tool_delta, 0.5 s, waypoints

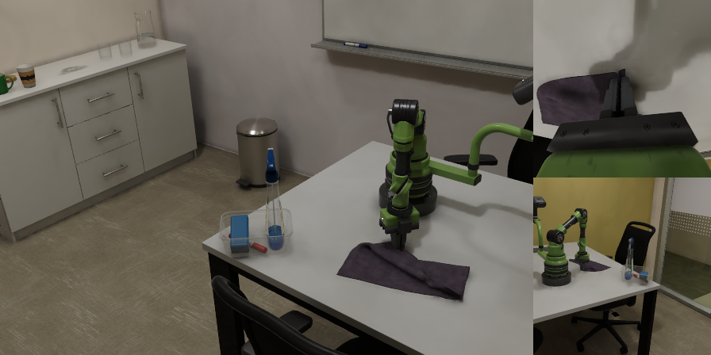R 311 946 1403, 0 100 0, 98 1 21, 3. Camera 960, -3 46 89, 100 6 0

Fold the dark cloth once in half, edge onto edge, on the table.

R495489479500500492497
